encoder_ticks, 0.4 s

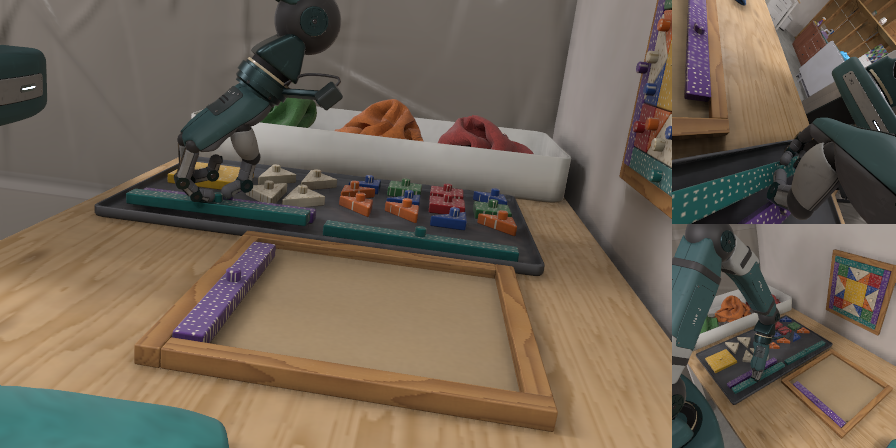R joints -19 36 115 62 163, 382 109 817, -2 19 -98, -83 -55 -9, 3, tips 18 32 107, 19 56 109, 7 44 70. Torso joints 591. Base. Camera 586 -661 1033, -7 96 -28, 99 10 9
1827,2460,3353,2755,3898,3,18,32,107,19,56,109,7,44,70,591,0,0,2048

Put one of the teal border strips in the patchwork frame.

1826,2433,3358,2777,3898,0,18,33,105,20,52,106,7,44,67,591,0,0,2048
